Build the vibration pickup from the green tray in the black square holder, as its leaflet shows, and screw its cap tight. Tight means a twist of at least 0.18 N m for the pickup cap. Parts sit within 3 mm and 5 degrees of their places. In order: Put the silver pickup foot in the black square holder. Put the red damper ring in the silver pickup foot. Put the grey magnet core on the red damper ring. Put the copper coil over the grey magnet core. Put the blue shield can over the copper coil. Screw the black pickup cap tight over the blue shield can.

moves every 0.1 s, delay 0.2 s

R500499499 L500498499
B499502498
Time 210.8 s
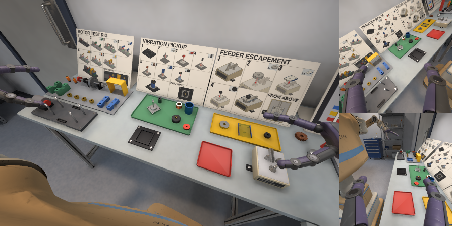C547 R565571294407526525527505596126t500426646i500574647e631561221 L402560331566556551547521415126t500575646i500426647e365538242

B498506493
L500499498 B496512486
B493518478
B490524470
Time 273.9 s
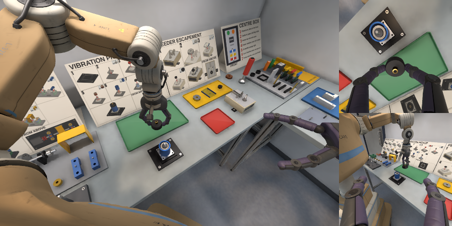C547 R565571294407526525527505596126t500426646i500574647e630560220 L488609333500600501400500496040t500528646i500472646e438518328

L510504472499476499500e516504499
L504505486499486499500
L500504495
L499501498499498500500
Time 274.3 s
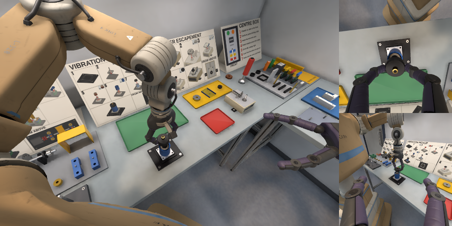C547 R565571294407526525527505596126t500426646i500574647e630560220 L494610316500600501413500450040t500528646i500472646e446517327

hold
hold
hold
hold
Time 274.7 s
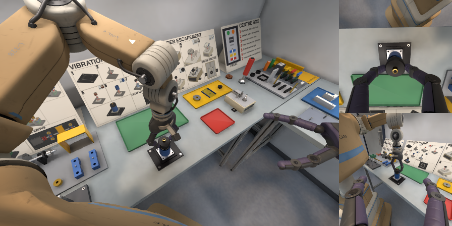C547 R565571294407526525527505596126t500426646i500574647e630560220 L495611315500600500416500445040t500528646i500472646e447518327

hold
hold
L498499500
hold
L498499500
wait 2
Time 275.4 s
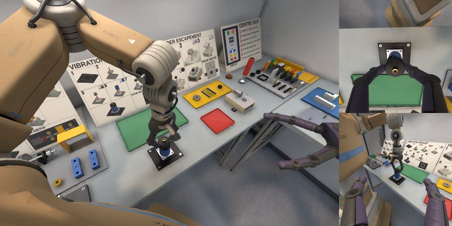C547 R565571294407526525527505596126t500426646i500574647e630560220 L495611315500600499416500445040t500528646i500472646e447518327

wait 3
L500501500
L501504501
L501506501
L500507500
L499506499
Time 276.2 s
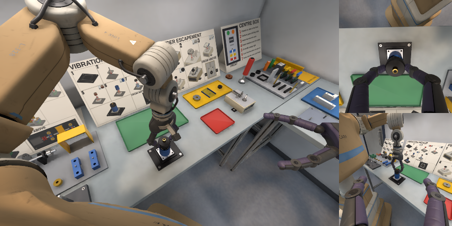C547 R565571294407526525527505596126t500426646i500574647e630560220 L495612316500600499416500445040t500528646i500472646e448519327

L499503500501504500500
L499501500501525500500
L499501500500548500500
L499501500500560499500e502494498
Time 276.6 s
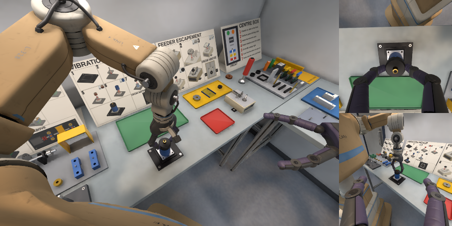C547 R565571294407526525527505596126t500426646i500574647e630560220 L495614316500600500415500447040t500528646i500472646e448521327

L498501500500563499500
L498501500500564500500
L499501500500562500500e504493497
L499501500500564500500
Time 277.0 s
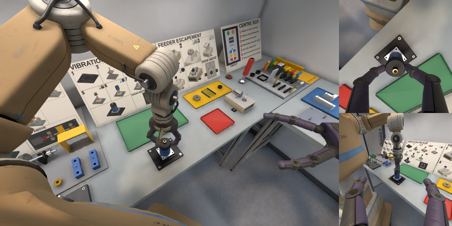C547 R565572294407526525527505596126t500426646i500574647e630560220 L495615316501600500402501521039t500528646i500472646e449518327

L498501499501564499500
L498501500500564499500
L498501500500563500500e505493496
L498501500501564500500
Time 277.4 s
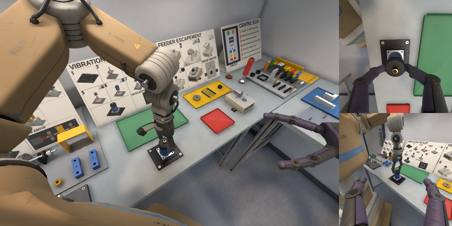C547 R565571294407526525527505596126t500426646i500574647e630560220 L495614316500600500454500589039t500528646i500472646e450515326

L498501499501563500500
L498501500500563500500e506493496
L498501500500564500500
L498501500500564500500
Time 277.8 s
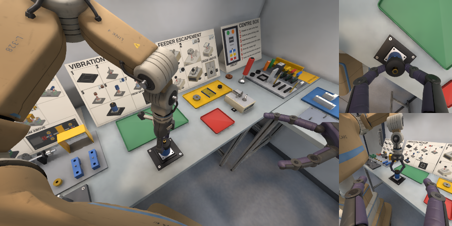C547 R565571294407526525527505596126t500426646i500574647e630560220 L495614316500600500541500591039t500528646i500472646e451512324

L498501500501563500500e502501500
L498501500500564499500
L498501500500563499500
L498501500500564500500e501503501
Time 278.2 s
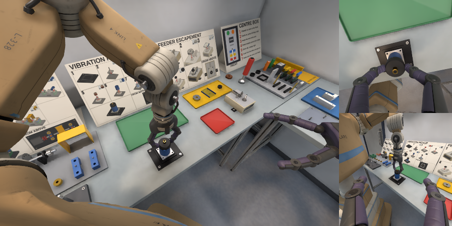C547 R565571294407526525527505596126t500426646i500574647e630560220 L495615316500600500597500525039t500528645i500472646e453509323

L498501500501564500500
L498501500500563500500
L498501500500564500500t500480493i500530489e501502501
L498501500500563499500t500493499i500511498
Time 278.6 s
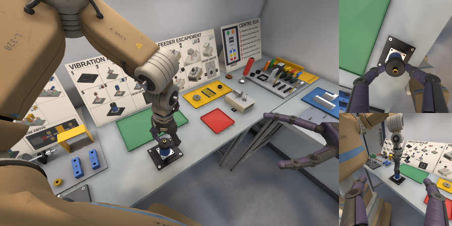C547 R565571294407526525527505596126t500426646i500574647e630560220 L495614316500600500580500440039t500528646i500472646e453509323

L498501500500558499500t500501500i500499500
L498501500500539500500t500503500i500497500
L499501500500515500500t500504500i500495500
Lt500508500i500491500
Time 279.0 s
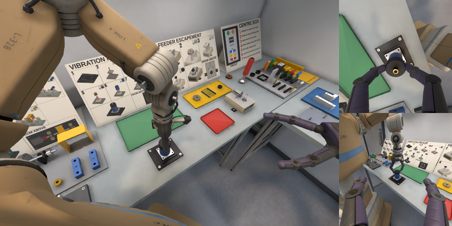C547 R565571294407526525527505596126t500426646i500574647e630560220 L495615316501600500504500400042t500530646i500471646e453509322

Lt500508500
Lt500504500i500495500
L498498499500491500500
L498498499500468500500
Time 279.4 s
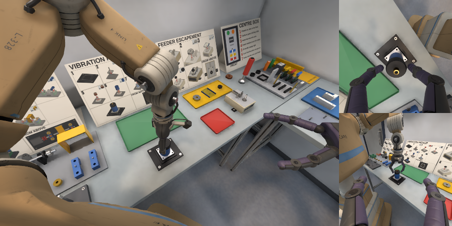C547 R565571294407526525527505596126t500426646i500574647e630560220 L495615316500600500491500400057t500538646i500464646e453509322

L499499499500448500500
L499499500500439500500
L499499500500437500500
L498499499500437500500
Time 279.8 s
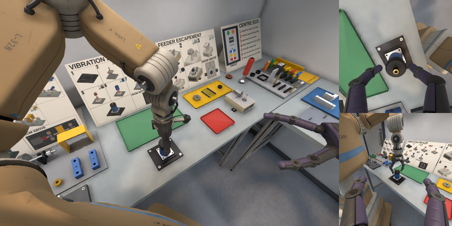C547 R565571294407526525527505596126t500426646i500574647e630560220 L495615316500600500530500405060t500539646i500462646e452510323

L498499499500437500500e498507503
L498499499500438500500
L499499499500437500500
L499499499500439500500
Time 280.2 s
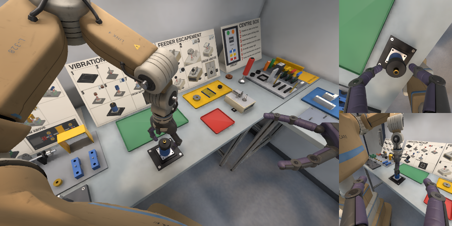C547 R565571294407526525527505596126t500426646i500574647e630560220 L495615316501600500593499464060t500539646i500462646e450514325

L498499499500439500500e499507502
L498499499500438500500
L499499499500438500500
L499500499499437500500
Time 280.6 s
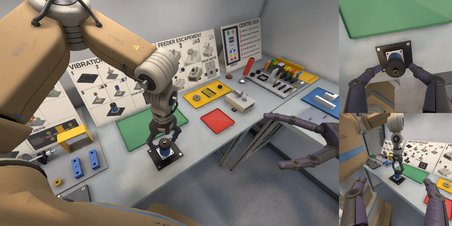C547 R565571294407526525527505596126t500426646i500574647e630560220 L495615316501600500586499551060t500539646i500462646e449517326

L499499499499438500500e499507502
L499499499500436500500
L499499499500436501500
L499499499500438500500
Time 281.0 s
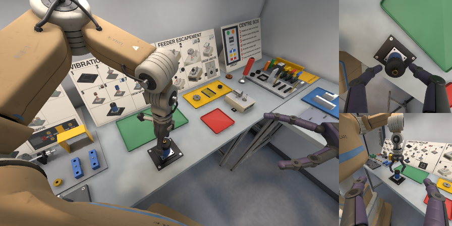C547 R565571294407526525527505596126t500426646i500574647e630560220 L495615316501600500515500599060t500539646i500462646e448520327

L498499499500437500500e501501500
L499499499500438500500e502495499
L499499499500438500500t500498500i500503500
L499499499500438500500t500494499i500508499e500505501
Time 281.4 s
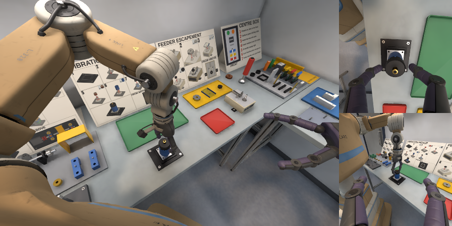C547 R565571294407526525527505596126t500426646i500574647e630560220 L495615316500600500431500572060t500539646i500462646e448522328

L499499500500437500500t500498500i500502500e500498500
L499499500500437500500
L499498499500447499500i500497501e499501500
L499499499500469499500
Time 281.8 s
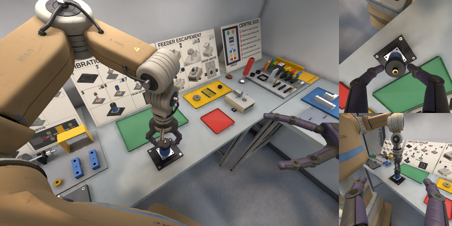C547 R565571294407526525527505596126t500426646i500574647e630560220 L495615316500600500400500491051t500535645i500467646e449522328

Lt500501500
hold
hold
L498499499500502500500t500491500i500510500
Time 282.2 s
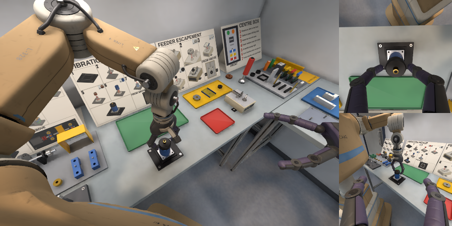C547 R565571294407526525527505596126t500426646i500574647e630560220 L495615316500600500417500445056t500536646i500464647e448522328

L498499499500505500500t500488500i500512500
L499499499500508500500t500489500i500512500
L499499499500514500500t500494498i500510497
L499499499500532500500t500485495i500524492
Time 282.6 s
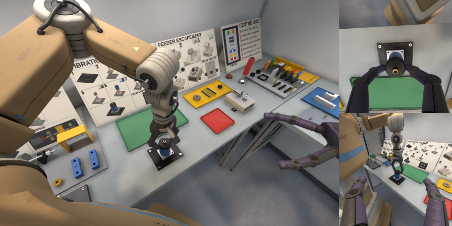C547 R565571294407526525527505596126t500426646i500574647e630560220 L495615316500600500414500449043t500529646i500470647e448522328

L499499499500550500500t500475490i500536484
L498499499500559500500i500536484e502492498
L498499499500561500500t500473490i500538483
L498498499500563500500
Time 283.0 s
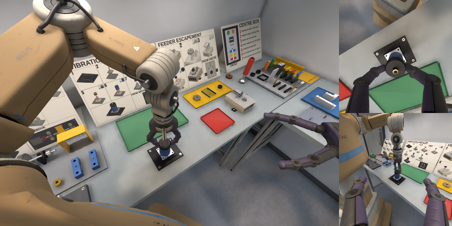C547 R565571294407526525527505596126t500426646i500574647e630560220 L495615316500600500400500499039t500528646i500472646e449521327

L498498499500563500500e503492497
L498498500500563500500
L498498500500562500500
L498498500500561499500e502492497
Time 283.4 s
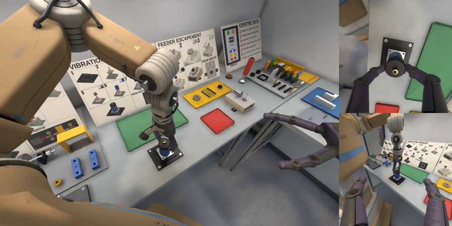C547 R565571294407526525527505596126t500426646i500574647e630560220 L495615315500600500437500578039t500528645i500472646e449518326

L498498500501562499500
L498499500501562500500
L498499500501562500500
L498498500500562500500e505492496
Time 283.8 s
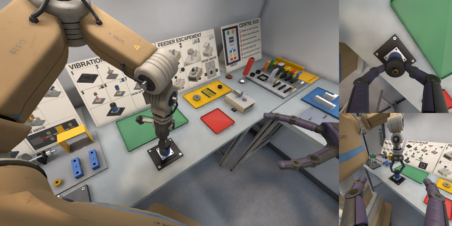C547 R565571294407526525527505596126t500426646i500574647e630560220 L495615316501600500521500598039t500528645i500472646e450515325

L498499500500563500500
L499499500501562499500
L499499500501563499500e505492495
L499499500500563500500e503497498
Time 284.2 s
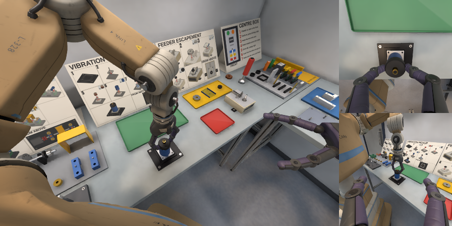C547 R565571294407526525527505596126t500426646i500574647e630560220 L495616316500600500589500546039t500528645i500472646e452512324

L499498501500562500500
L499499501500562499500
L499499500501562499500e499502501
L499499500501563500500
